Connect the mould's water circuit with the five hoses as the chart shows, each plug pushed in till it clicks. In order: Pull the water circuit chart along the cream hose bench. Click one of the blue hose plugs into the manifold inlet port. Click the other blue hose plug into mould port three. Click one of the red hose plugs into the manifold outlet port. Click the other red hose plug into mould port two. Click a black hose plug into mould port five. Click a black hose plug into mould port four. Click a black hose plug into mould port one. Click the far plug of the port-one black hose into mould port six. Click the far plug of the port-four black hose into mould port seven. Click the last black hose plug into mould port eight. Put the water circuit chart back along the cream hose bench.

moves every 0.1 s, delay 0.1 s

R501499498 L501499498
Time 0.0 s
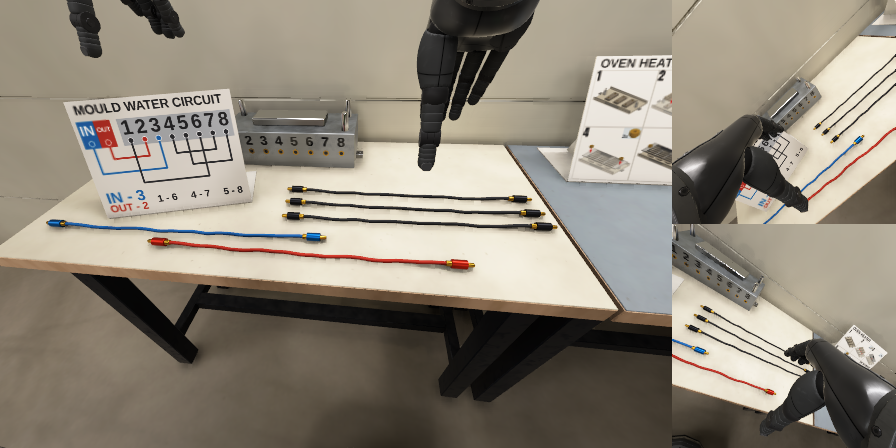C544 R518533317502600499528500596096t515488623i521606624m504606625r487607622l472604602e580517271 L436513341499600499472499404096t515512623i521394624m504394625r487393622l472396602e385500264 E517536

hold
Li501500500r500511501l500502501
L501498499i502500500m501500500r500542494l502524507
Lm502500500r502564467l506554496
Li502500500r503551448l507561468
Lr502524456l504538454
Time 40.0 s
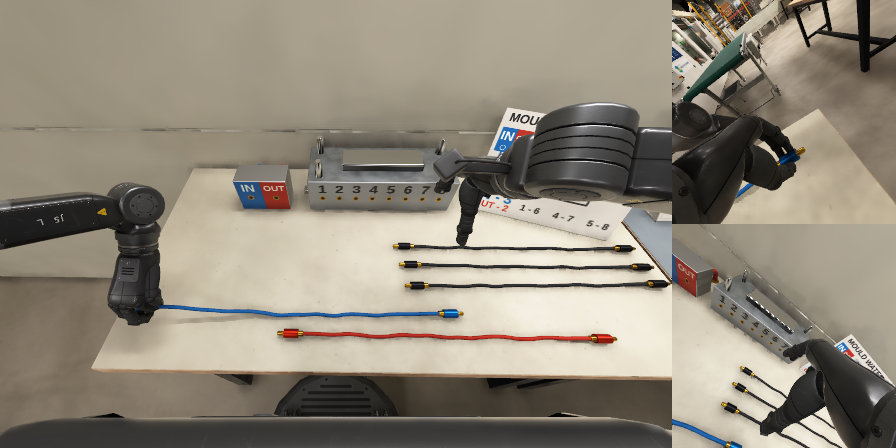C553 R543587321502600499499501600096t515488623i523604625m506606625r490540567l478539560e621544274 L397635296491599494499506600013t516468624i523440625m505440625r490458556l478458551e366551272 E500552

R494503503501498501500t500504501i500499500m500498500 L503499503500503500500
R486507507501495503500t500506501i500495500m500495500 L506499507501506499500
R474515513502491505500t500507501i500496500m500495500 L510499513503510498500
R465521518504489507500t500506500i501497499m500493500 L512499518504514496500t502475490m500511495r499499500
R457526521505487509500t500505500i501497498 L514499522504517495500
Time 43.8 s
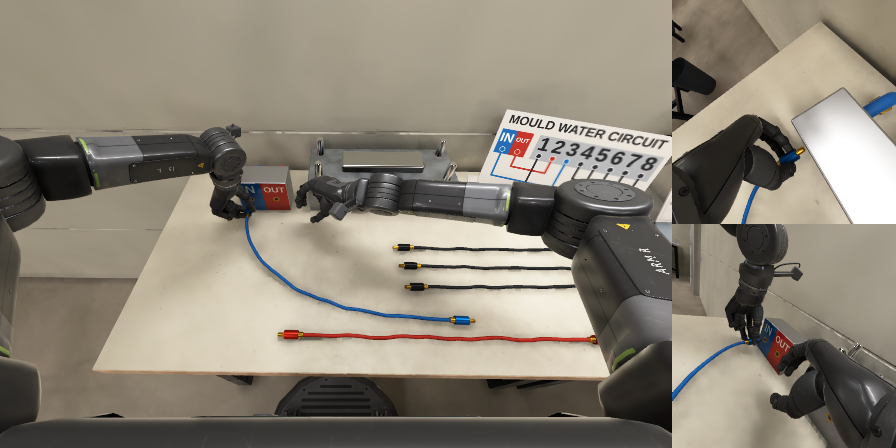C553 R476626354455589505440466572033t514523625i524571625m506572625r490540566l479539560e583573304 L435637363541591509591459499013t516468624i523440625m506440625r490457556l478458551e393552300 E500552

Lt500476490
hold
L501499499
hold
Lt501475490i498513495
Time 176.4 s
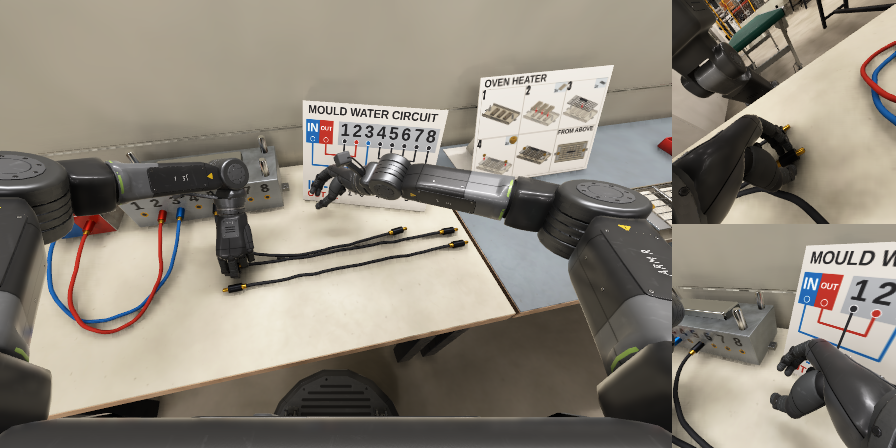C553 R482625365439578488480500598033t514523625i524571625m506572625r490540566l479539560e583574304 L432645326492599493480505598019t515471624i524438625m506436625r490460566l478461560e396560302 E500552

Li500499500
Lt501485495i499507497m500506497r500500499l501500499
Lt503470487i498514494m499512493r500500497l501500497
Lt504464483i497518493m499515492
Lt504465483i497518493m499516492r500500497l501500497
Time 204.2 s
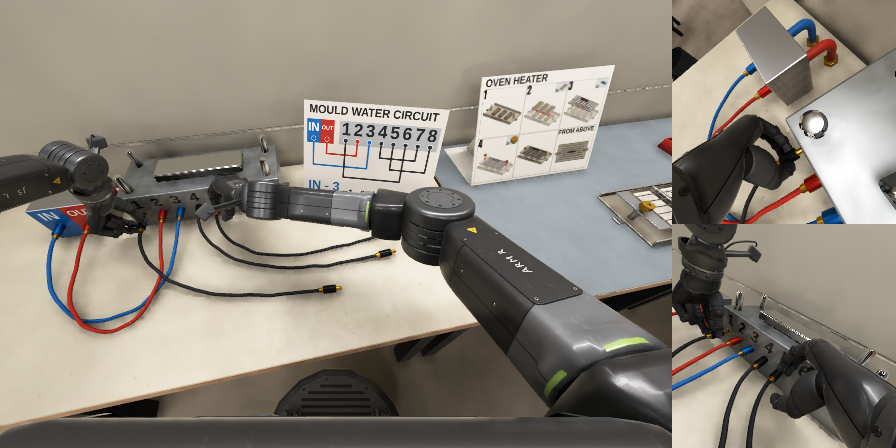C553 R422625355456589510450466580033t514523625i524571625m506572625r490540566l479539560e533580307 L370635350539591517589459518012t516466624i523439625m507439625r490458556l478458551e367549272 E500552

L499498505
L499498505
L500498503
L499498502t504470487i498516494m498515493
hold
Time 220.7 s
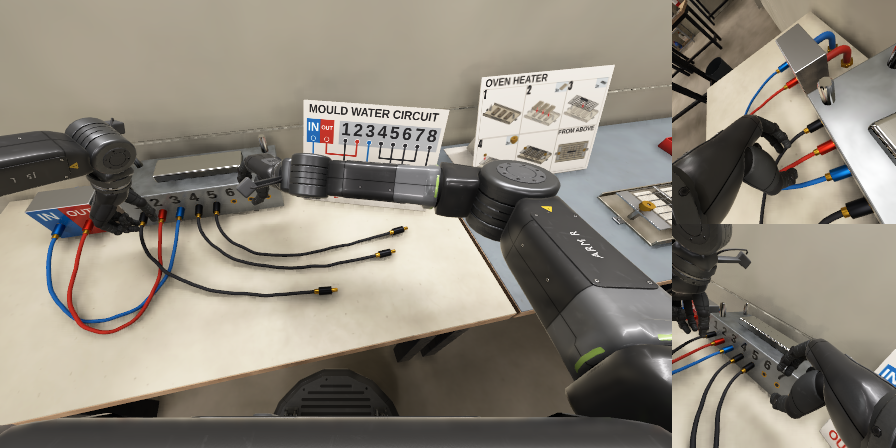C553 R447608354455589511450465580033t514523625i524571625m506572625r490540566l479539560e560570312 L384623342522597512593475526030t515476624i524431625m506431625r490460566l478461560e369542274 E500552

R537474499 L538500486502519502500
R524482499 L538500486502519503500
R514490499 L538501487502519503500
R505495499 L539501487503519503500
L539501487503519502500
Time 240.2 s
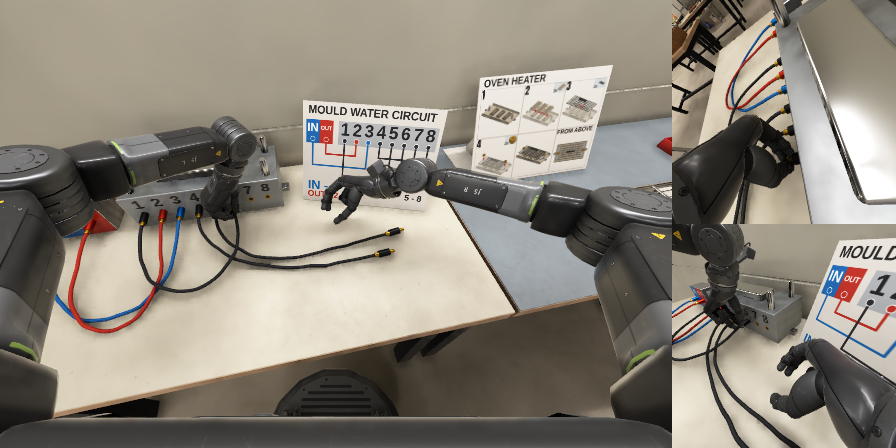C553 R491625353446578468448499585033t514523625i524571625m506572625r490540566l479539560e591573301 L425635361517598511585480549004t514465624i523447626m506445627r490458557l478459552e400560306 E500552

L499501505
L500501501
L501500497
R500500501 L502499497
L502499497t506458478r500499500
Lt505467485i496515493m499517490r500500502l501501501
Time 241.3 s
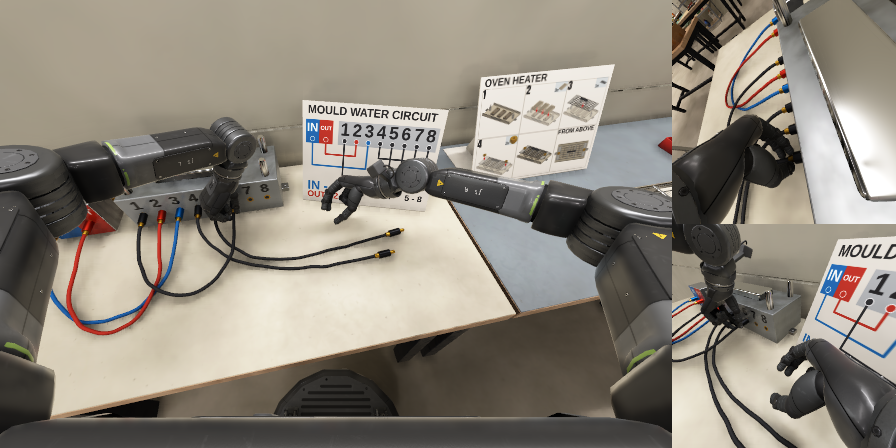C553 R491626352446578468448499585033t514523625i524571625m506572625r490540566l479539560e591573300 L425635359517598513585479549011t515466624i524441626m507440626r490459562l479461558e398559303 E500552

Li500501500m500499500r500500502
Lt501503500i500498500m500498500r500500502
Lt500506500i500495500m500495500r500500502
Lr500501501
hold
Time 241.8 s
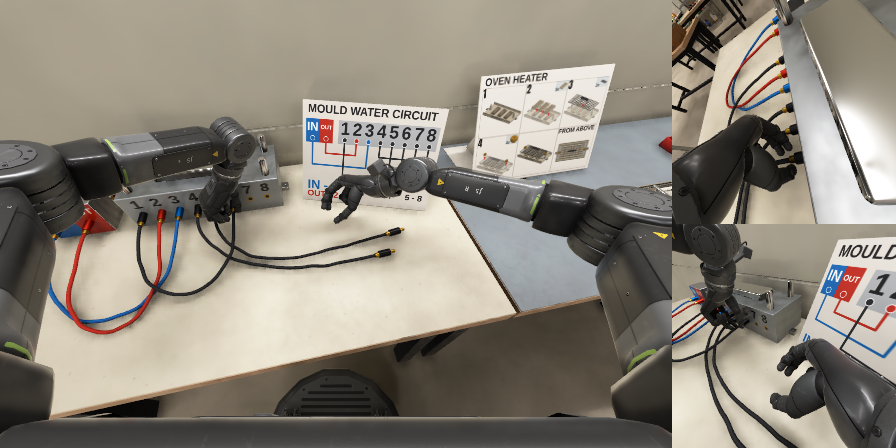C553 R491625352446578468448499585033t514523625i524571625m506572625r490540566l479539560e591572300 L425635359517598512585479549023t515472624i524435625m506434625r490459566l479461560e398558304 E500552

Lt500501500
Li500499500
hold
L500496500
L500491500
L500482501
L500477501
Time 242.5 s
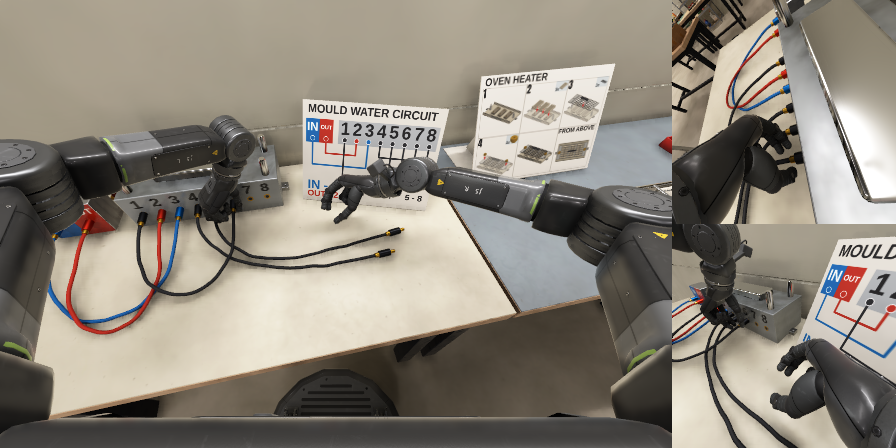C553 R491625352446578468448499585033t514523625i524571625m506572625r490540566l479539560e591572300 L425633359517598512585479549027t515474624i524432625m506433625r490460566l479461560e398557304 E500552

L500482500
L500491499
L500498499
hold
hold
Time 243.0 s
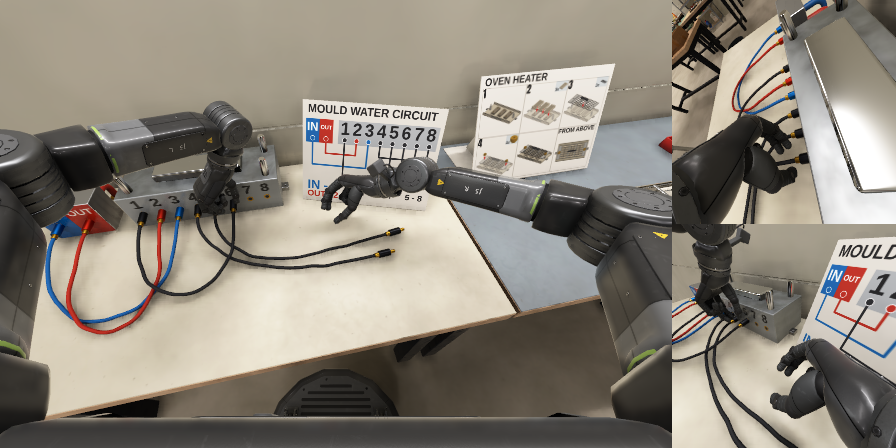C553 R491625352446578468448499585033t514523625i524571625m506572625r490540566l479539560e591572300 L425627360517598512585479549027t515474624i524432625m506433625r490460566l479461560e398554303 E500552

R507493500501501498500 L502495496t500501500i500499500m500499500
R515487502501503496500 L504491493501502501500t500502500i500498500m500498500
R527477504502505493500 L511487490501505501500
R537471505503507491500 L518487489501509501500
R544464506503508489500 L527491489501514502500
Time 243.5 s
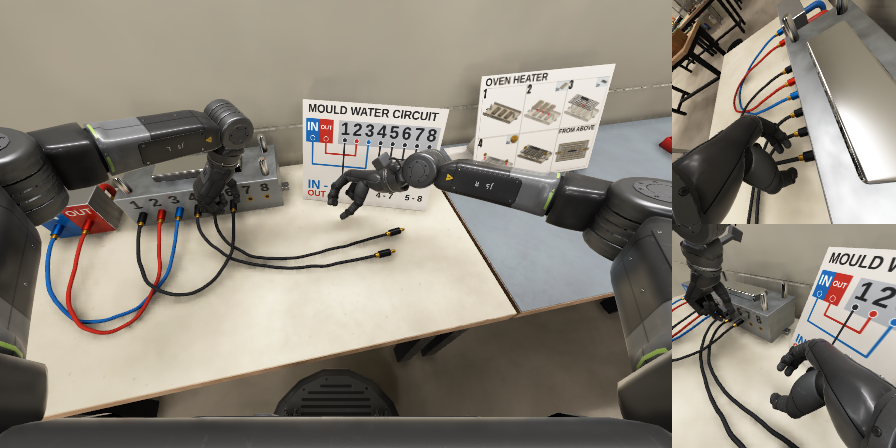C553 R497621353449581471451501587033t514523625i524571625m506572625r490540566l479539560e595567299 L427625358516598512586480546030t515476624i524431625m506431625r490460566l479461560e397553303 E500552

R547463507503509488500e521462487 L533497489502518503500
R546463509503509488500 L536500490502519503500
R545464509503509488500 L537501490502519503500
R540469507502508489500 L537502489502520503500
R532474504502506491500 L536500489502520502500
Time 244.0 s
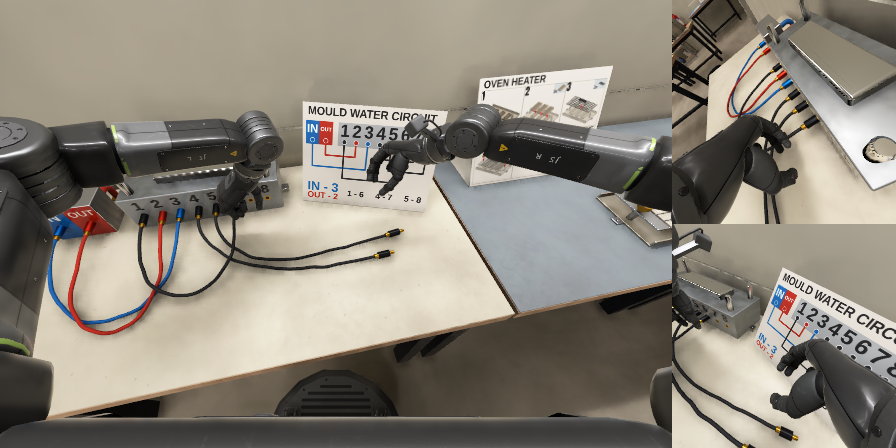C553 R520605359463591483466504594033t514523625i524571625m506572625r490540566l479539560e606551292 L443624353515598511597483519031t515476624i524430625m506431625r490460566l479461560e402552306 E500552

R520483503502504494500 L536500489502520502500
R509491501501502497500 L536501490502520503500
R502496500 L536501490502520503500
L535500490502520503500
L535500490502520502500
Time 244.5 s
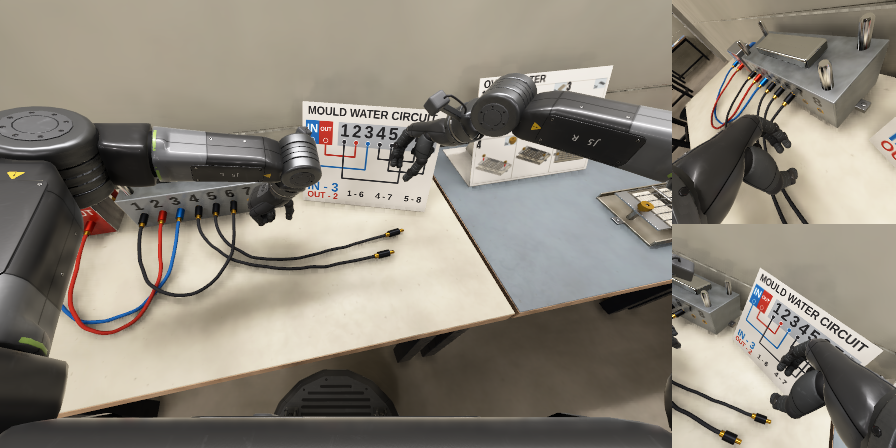C553 R530598361470594487473504596033t514523625i524571625m506572625r490540566l479539560e609546288 L461625348514599509598488483031t515476624i524430625m506431625r490460566l479461560e411551310 E500552

L536501490502520502500
L536501490502519502500
L536501489503520503500
L535500490503520503500
L535501490502520503500
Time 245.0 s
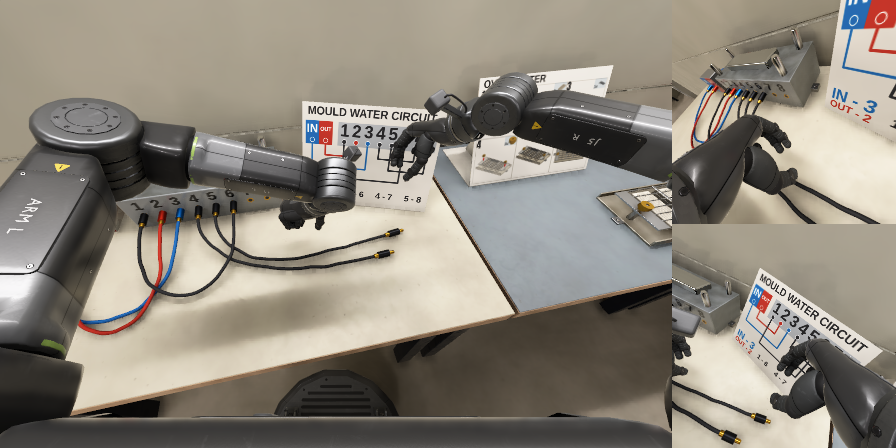C553 R530597361470594487473505596033t514523625i524571625m506572625r490540566l479539560e609546288 L480626344512599508586494450031t515476624i524430625m506431625r490460566l479461560e423551313 E500552

L535501490502520502500
L535501490502520502500
L535500490502520502500
L535500490502519503500
L535502490502520503500
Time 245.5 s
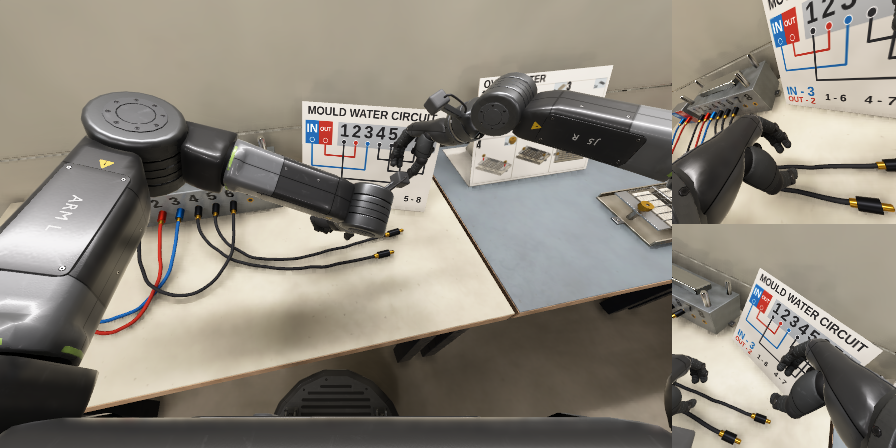C553 R530597361470594487473505596033t514523625i524571625m506572625r490540566l479539560e609546288 L498627339510599507564500423031t515476624i524430625m506431625r490460566l479461560e436550314 E500552

R499499499 L534505490502520502500e522510499
L532508491502519502500e515522499
L528510491502517502500e510528499
Re499497500 L521509493502514501500e508524498
L513505495502509500500e505517498
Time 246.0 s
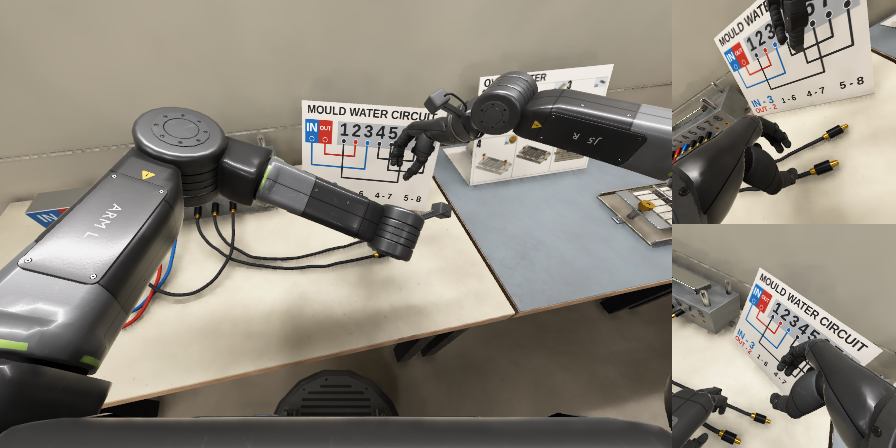C553 R530597361470594487473505596033t514523625i524571625m506572625r490540566l479539560e609545288 L515629334507599508535505406031t515476624i524430625m506431625r490460566l479461560e446555314 E500552

L506502497501505500500
hold
hold
hold
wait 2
R498499499 L498499499
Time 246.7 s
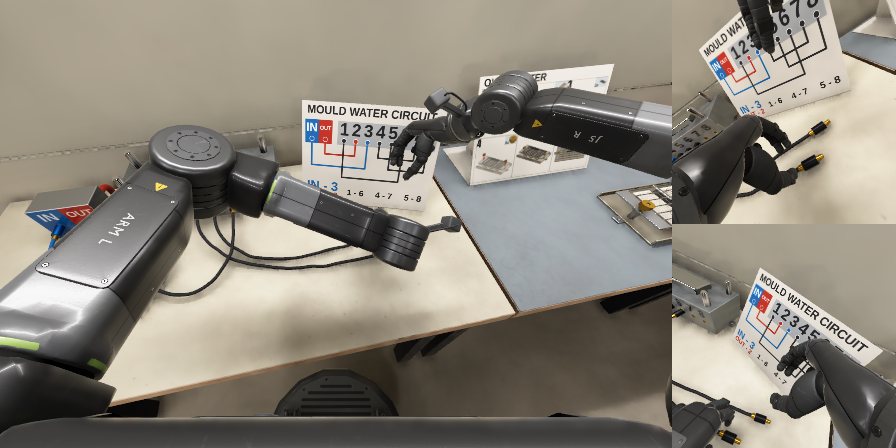C553 R530597361470594487473505596033t514523625i524571625m506572625r490540566l479539560e609544289 L519631333507599508526506404031t515476624i524430625m506431625r490460566l479461560e447560314 E500552

hold
hold
R498498499
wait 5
L503507500t500497500i500501500m500501500e503513498
L507515501500499500500t501491498i500504499m500503499r500500499l500500499e504525496
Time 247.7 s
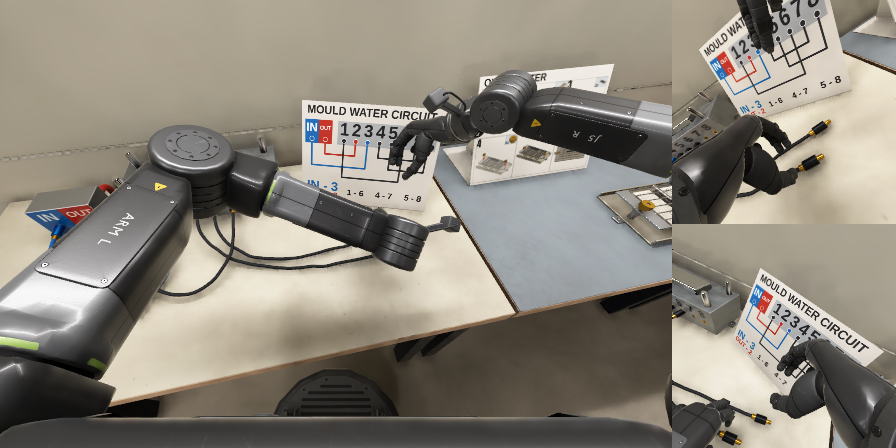C553 R529597361470594487472505596033t514523625i524571625m506572625r490540566l479539560e608544289 L519631333507599508526506404031t515476624i524430625m506431625r490460566l479461560e447560314 E500552

L510522502t500498500i500501500m500501500r500500501l500501500e508534493
L510523502t501489498i499505499m500505499r500500499l500500499e508532492
L506520501t499503501i500500501m500501501r500500501l500500501e505526493
L502515499501500499500t500496499i500502500m500502500r500500499l501500500e501520494
L500511499t499506501i501499501m500499501r500500501l500500501e500516495
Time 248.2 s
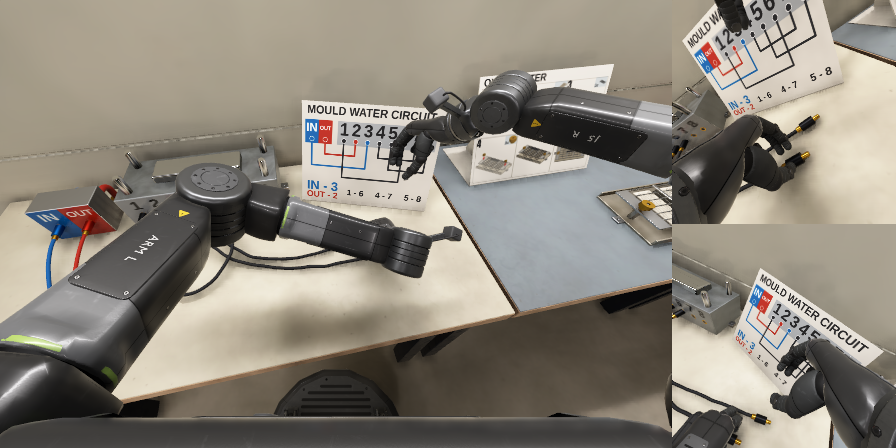C553 R529597361470594487473505596033t514523625i524571625m506572625r490540566l479539560e608544289 L523641335507599508527506404018t516467623i523434625m506435624r490460565l479461559e449573311 E500552

L499509499m500499500e499515495
L499506499i500499500e499512496
L499502499e499509497
hold
hold
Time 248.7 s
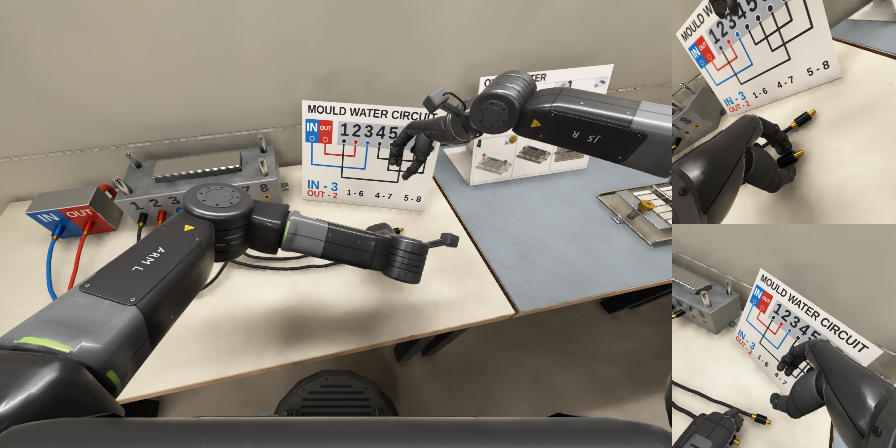C553 R529597361470594487472505596033t514523625i524571625m506572625r490540566l479539560e608544289 L523645335507599509527507404024t514472624i524433625m506433625r490460566l478461560e449580309 E500552

Lt501502501
R499499499 Lt501496500i500505500m500504500
hold
Lt501496500i500505500m500505500
Lt500496500i500505500m500505500
hold
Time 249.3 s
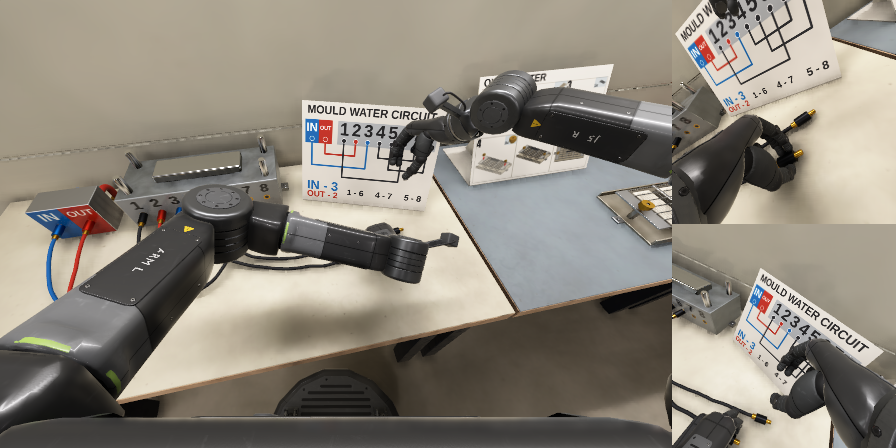C553 R529597361470594487472505596033t514523625i524571625m506572625r490540566l479539560e608544289 L523645335508599509527506404018t515470624i524438625m506437625r490460566l478461560e449580309 E500552

Lt501492498i499503499m500503499r500500499l501500499
Lt503476491i498510496m499509495r500500497l501500497
Lt505463482i497516492m499516491
Li497517493r500500497l501500497
L498499499t505463482i497520492m499518491r500500497l501500497e499505498
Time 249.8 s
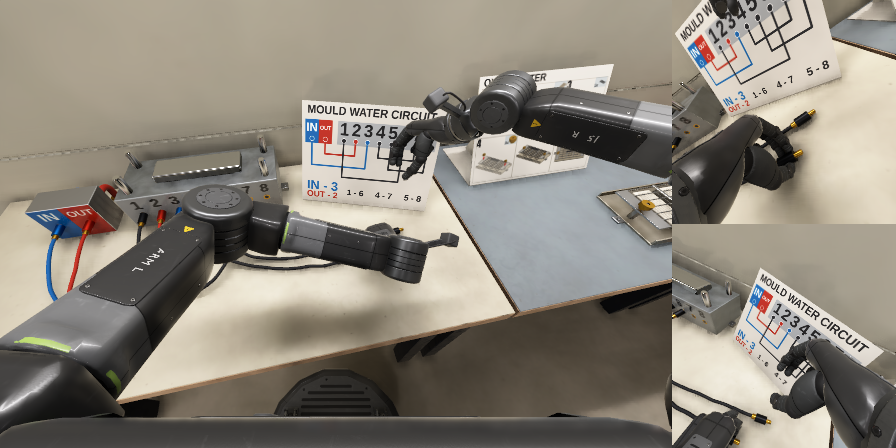C553 R529597361470594487473505596033t514523625i524571625m506572625r490540566l479539560e608544289 L523645335507599509527506404013t515467624i523440625m507439625r490460564l479461558e449580309 E500552

L498497499t505463481m498519491r500500497e498508497
L499493499t505464482m497518491r500500497l500500498e498507498
L499488498t505467484i497517493m495516492r500500497l500500498e499501500
L499482498t505471487i497514494m495514493l500500498e499496502
L498478499t505475490i497512495m497513494r500499498l500499498
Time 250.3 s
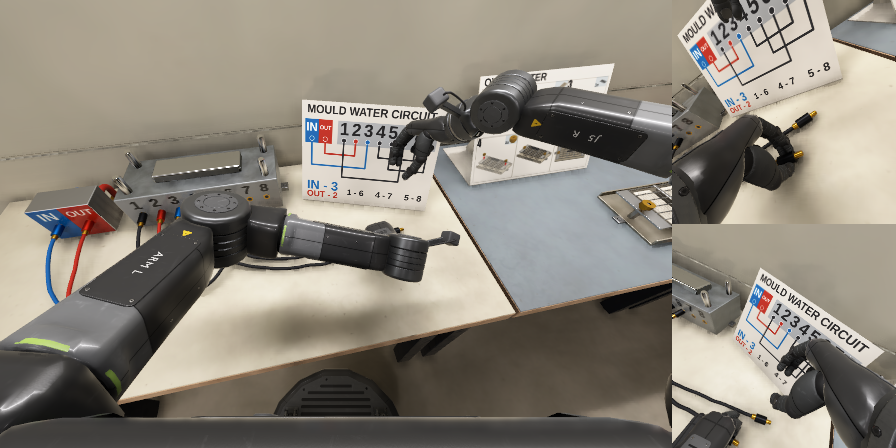C553 R529597361470594487473505596033t514523625i524571625m506572625r490540566l479539560e608544289 L523643334507599509527506404012t514467624i524441625m509440625r490460560l479461554e448582308 E500552

L497477499t505477491i498511496m498512495
L496481499m498511495r499499499l500499499
L497489498t504478492r499499499l500499499
Li498511496
Lr500499499l500499499
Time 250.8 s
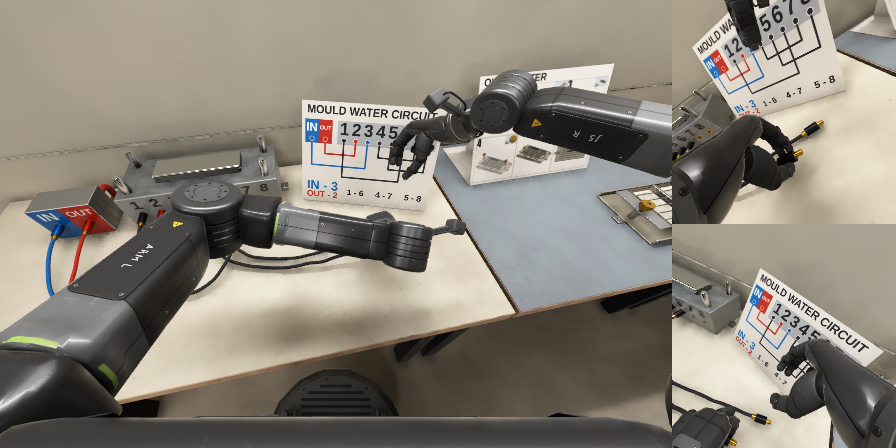C553 R529597361470594487473505596033t514523625i524571625m506572625r490540566l479539560e608544289 L522634334508599509527507404013t515467624i524440625m507439625r490459557l479459552e446578309 E500552

Lt504477491r500499499
Lt504475491i498512496m499512495
Lt504474490i498513495m499512494r500498499
Lt504473489m499513494e503492502
Lt504474489e504479506
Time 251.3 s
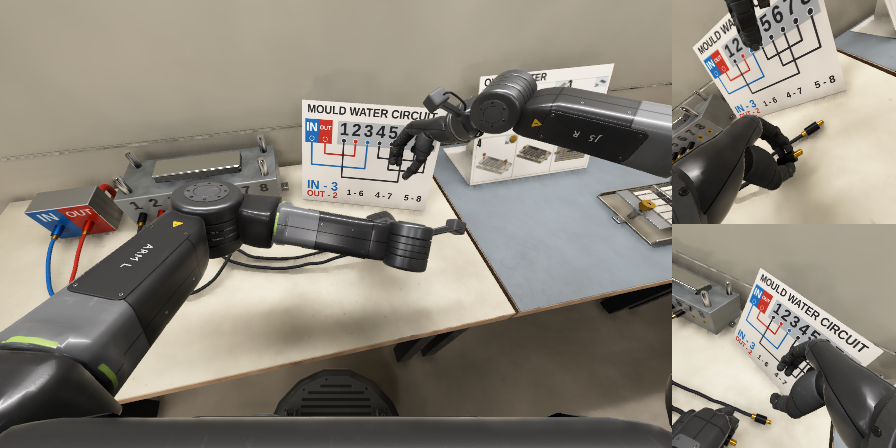C553 R529597361470594487473505596033t514523625i524571625m506572625r490540566l479539560e608544289 L522634334507599509527507404013t515467624i523440625m507440625r490458556l478458551e446578309 E500552

L500498500e508472507
Le509471506
Le508477504
hold
L498499499
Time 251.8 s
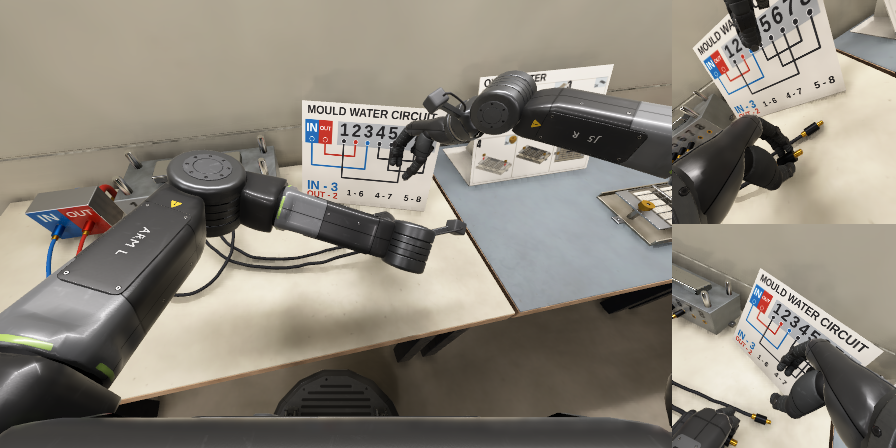C553 R529597361470594487473505596033t514523625i524571625m506572625r490540566l479539560e608544289 L523635334507599509527507404013t515467624i523440625m507440625r490457556l478458551e449567312 E500552

hold
hold
hold
hold
R507499501502499499500 L495495499499497500500
R517499504504498498500 L489490500499494499500e493504500
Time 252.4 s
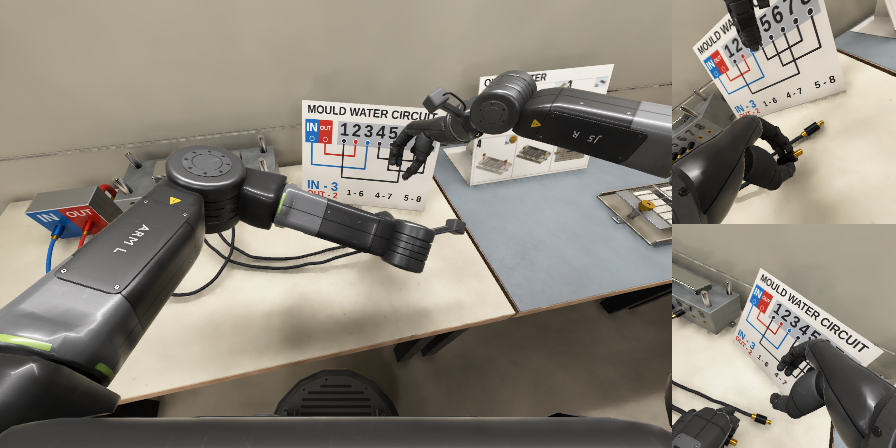C553 R529597361470594487472505596033t514523625i524571625m506572625r490540566l479539560e608544289 L522634334507599509527507404013t515467624i523440625m507440625r490457556l478458551e449566312 E500552

R532498509508497497500 L481483503499489498500e486503501
R540499512511496497500 L473480505499485498500e484498502
R535504512512495496500 L467482507499482498500e480493503
R520511509513494495500 L463486509498481497500e477496502
R495520504513494495500 L459492510498480497500e475496501
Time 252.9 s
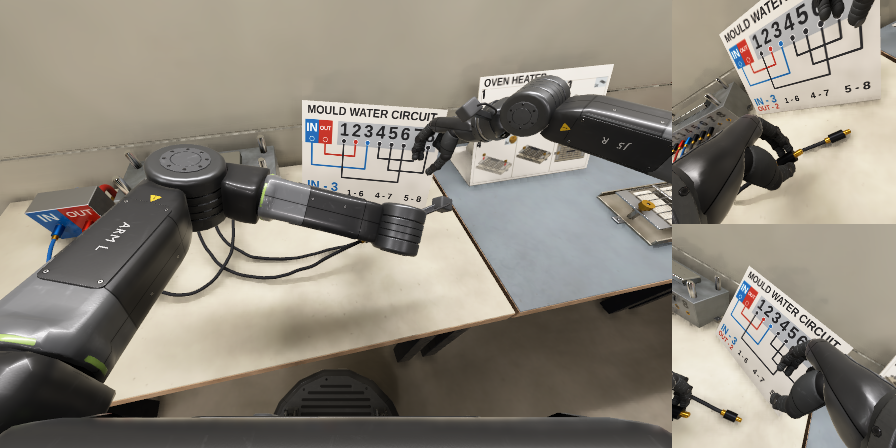C553 R544598366475597499467493594033t514523625i524571625m506572625r490540566l479539560e614547282 L512627337509599509546504411013t515467624i523440625m507440625r490457556l478458551e442566313 E500552

R473528498513495495500 L457497510498480497500e474496500
R457533494513494495500 L458499510498481497500
R452534492514494496500 L458500510498481497500t503474490e474496498
R455532492513494497500 L458500509498481498500e477486499
R461529493512495497500 L458500509498480498500e478479499
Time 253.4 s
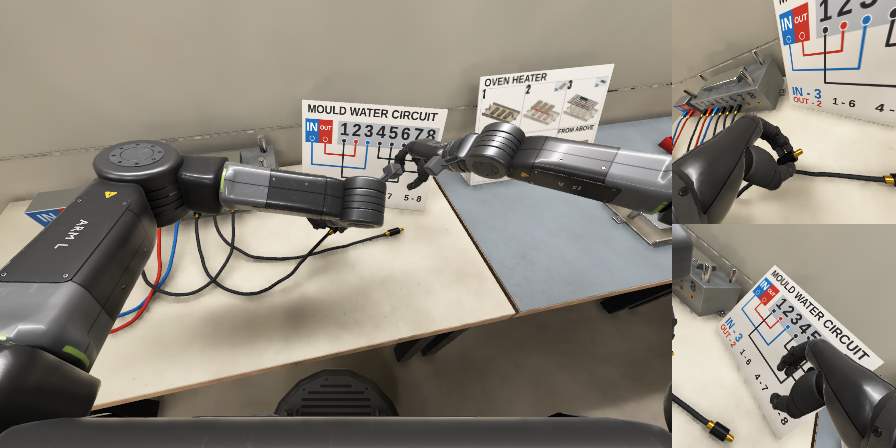C553 R533612366482597518456475586033t514523625i524571625m506572625r490540566l479539560e611554286 L492626342512599509573497432013t515467624i523440625m507440625r490457556l478458551e428564313 E500552

R472522495509497497500 L458499509498480497500e476486497
R481513497506498498500 L458499510498480497500t502475490i498512495
R490505499 L457499509498481497500
R496501499 L457499509498481497500
L458500509498481497500
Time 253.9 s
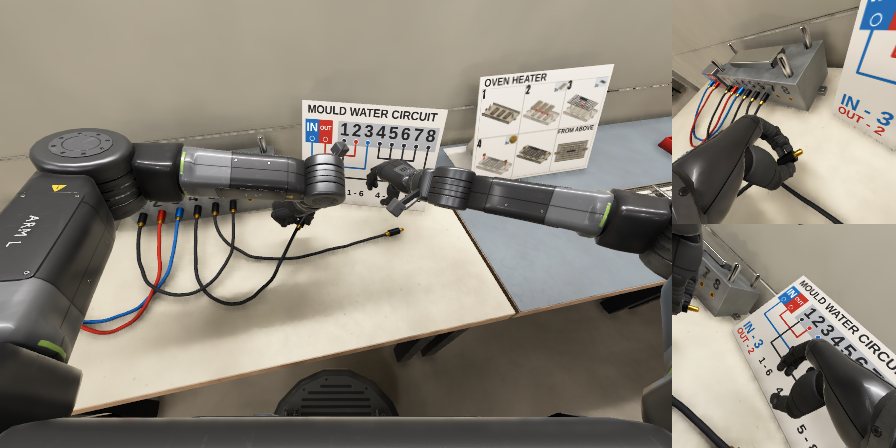C553 R520622365484594530450466580033t514523625i524571625m506572625r490540566l479539560e606567290 L471626347514599510592491461013t515468624i523440625m507440625r490457556l478458551e415559311 E500552

L458500510498481498500t503473489i499513495
L458500509498481498500
L458500509498480497500
L459501509498481497500
L462502510498482498500
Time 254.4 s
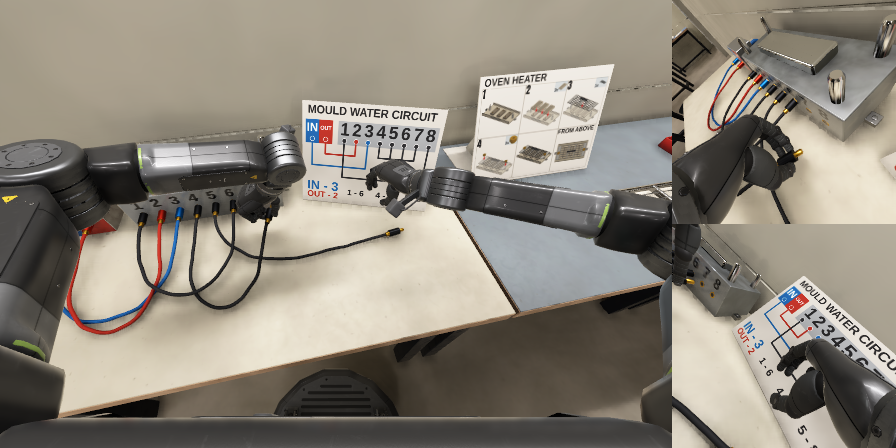C553 R520622365484594530450466580033t514523625i524571625m506572625r490540566l479539560e606567290 L450627352515598511599485495013t515468624i525440625m507440625r490457556l478458551e403560306 E500552

L469506511499486498500
L478510511499489498500t502474489i497512496
L487514511499493499500
L495516511500496500500
L498514509
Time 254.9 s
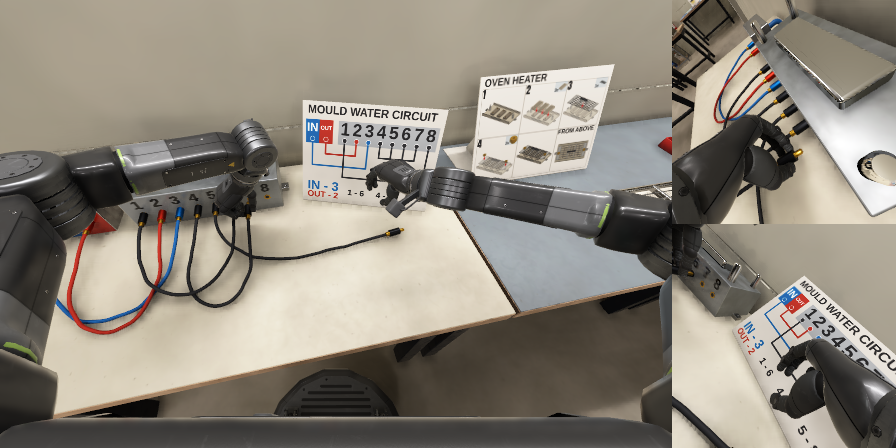C553 R520622365485594530450466580033t514523625i524571625m506572625r490540566l479539560e606567290 L437631358516598512597482518013t515467624i524440625m507440625r490457556l478458551e399562304 E500552

L499509505
L499504502500500500500t502475490
hold
L500499499t503473490i497514495
hold
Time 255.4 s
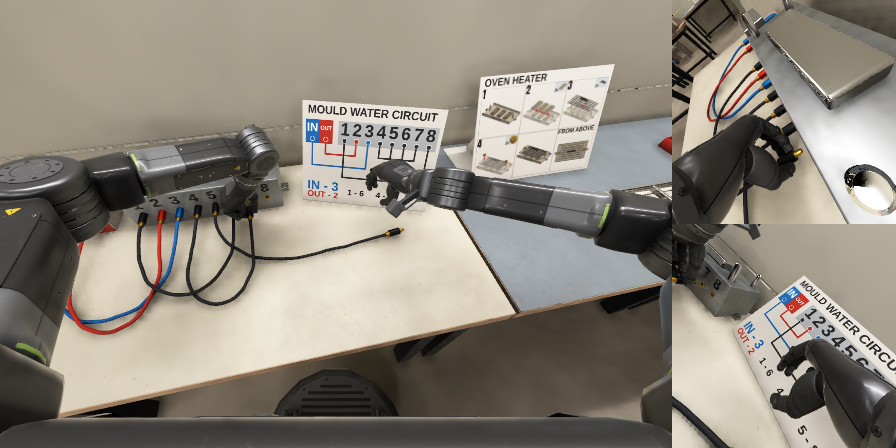C553 R520622365485594530450466580033t514523625i524571625m506572625r490540566l479539560e606567290 L436636361516598512596482520013t515467624i524440625m507440625r490457556l478458551e401564305 E500552

hold
hold
Lt503474490
L500499499t503475491m499512495
Lt502476491i499513496
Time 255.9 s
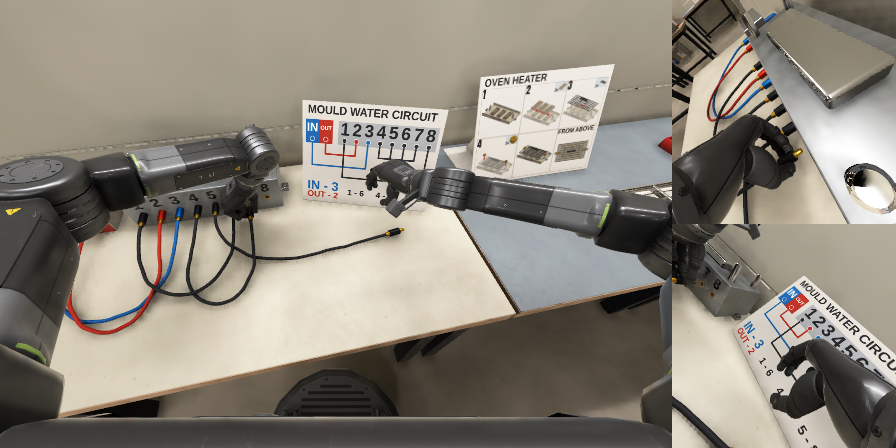C553 R520622365485594530450466580033t514523625i524571625m506572625r490540566l479539560e606567290 L436636361516598512596482520013t515467624i523440625m507440625r490457556l478458551e402564305 E500552

hold
L500499499t502477491m499511495
Lt502478492i498511496m499510495
Lt502480493m499510496
Lt502481494i498510497m499509496
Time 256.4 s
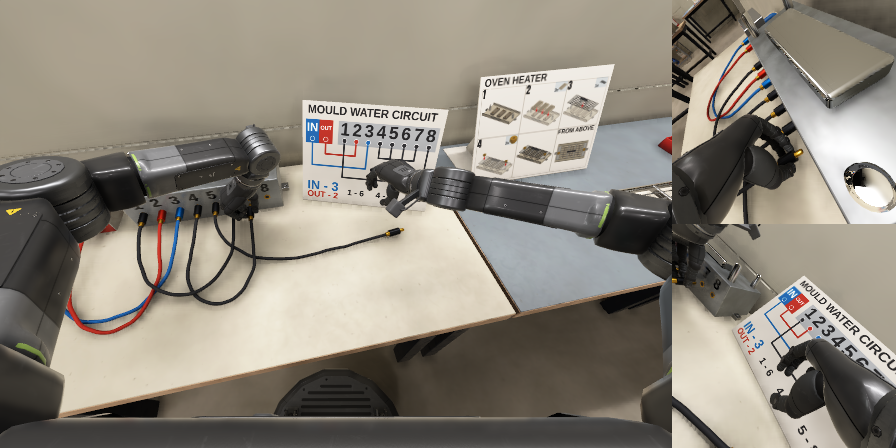C553 R520622365485594530450466580033t514523625i524571625m506572625r490540566l479539560e606567290 L436636361516598512596482520013t515468624i524440626m507440625r490457556l478458551e402564305 E500552

Lt502482494
Li498509497
Lt501483495m499508497
hold
hold
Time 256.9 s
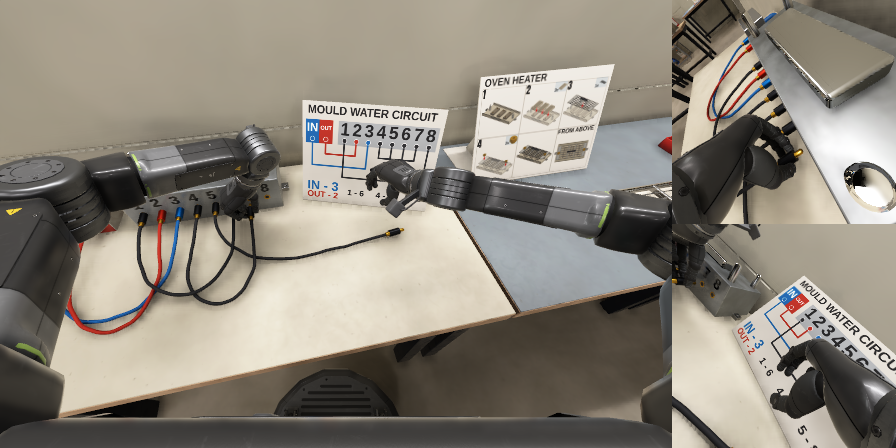C553 R520622365485594530450466580033t514523625i524571625m506572625r490540566l479539560e606567290 L436636361516598512596482520013t515468625i524440626m507440625r490457556l478458551e402564305 E500552

hold
Lt501483495i499508498m499507497
Lt501484495
Lm500506497
Lt501485495i499507497
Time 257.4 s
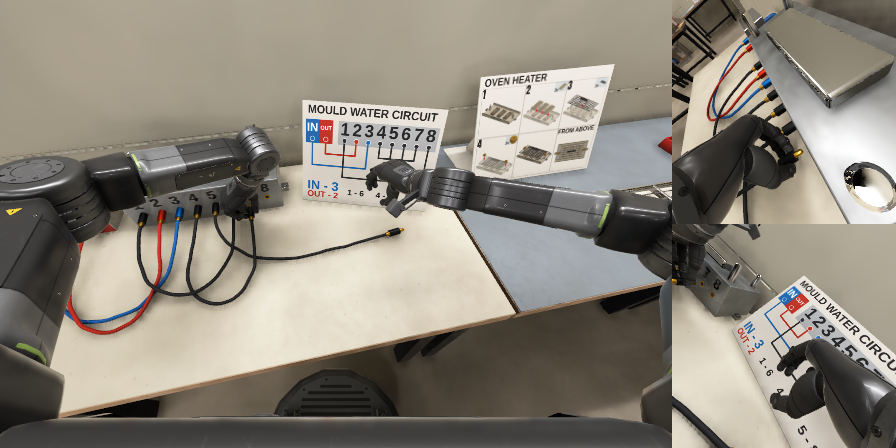C553 R520622365485594530450466580033t514523625i524571625m506572625r490540566l479539560e606567290 L436636361516598512596482520014t515469625i524440626m506440626r490457556l478458551e402564305 E500552

Lt501486496
Lt501487496m499506498
L500498500t501484495i498508498m499507497
L499498503t501480493i498509497m499509496
L498498506i498510497
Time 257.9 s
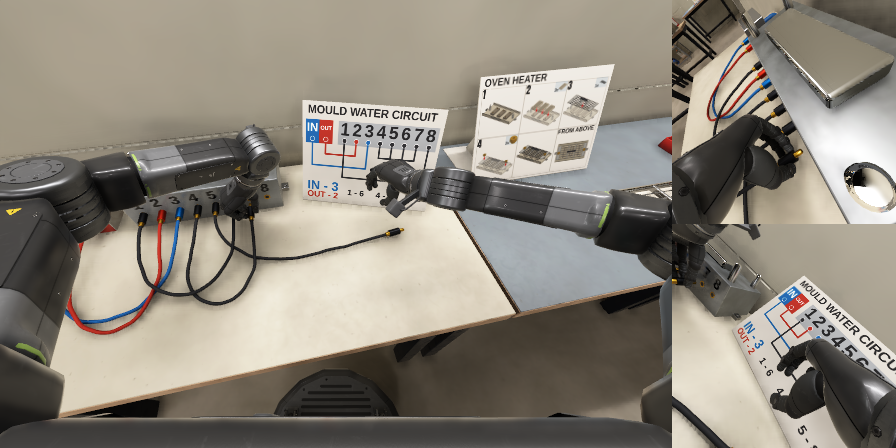C553 R520622365485594530450466580033t514523625i524571625m506572625r490540566l479539560e606567290 L436636361516598512596482520014t515469625i524440626m506440626r490457556l478458551e402564305 E500552

L498498508
L498498508
L498498507
L498498506
L498497504t501482494
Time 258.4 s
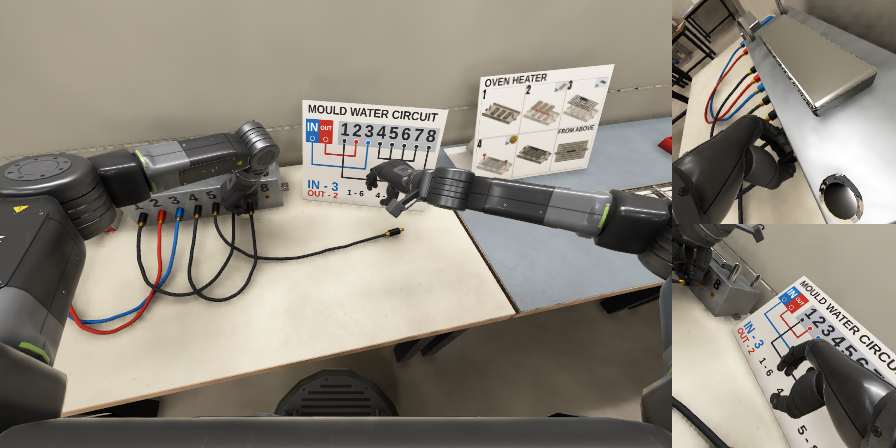C553 R520622365485594530450466580033t514523625i524571625m506572625r490540566l479539560e606567290 L435635365516598512596482520013t515468625i524440626m506440625r490457556l478458551e404564306 E500552

L498497503
hold
Li498509497m500507497
L498498501
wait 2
L498497501
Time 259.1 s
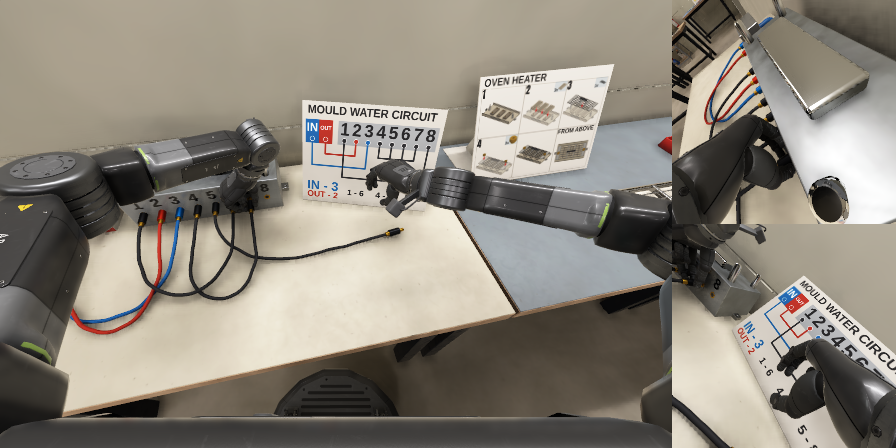C553 R520622365484594530450466580033t514523625i524571625m506572625r490540566l479539560e606567290 L435635367516598512596482520013t514469625i523440626m506441625r490457556l478458551e405564306 E500552

L497497502
L497497503
L497497504
L497498504
L497498504
